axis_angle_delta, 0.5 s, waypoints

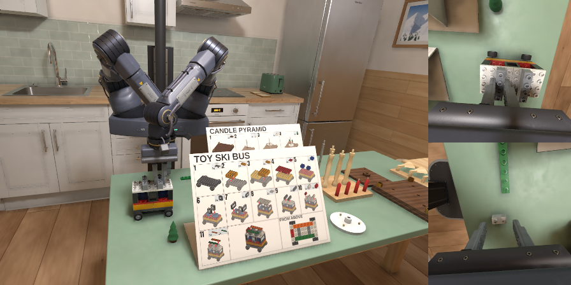R 316 27 811, 0 -1 -100, 99 15 0, 50. L 543 0 881, -1 1 -100, 10 -100 -1, 14. Base. Camera 1311 12 1298, -92 20 -34, 18 98 6

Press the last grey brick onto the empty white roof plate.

right position: 0.0 0.0 0.1
left rotation: -0.91 -0.22 0.34 0.4; gripper: 0.0
base: 0.0 0.0 0.0
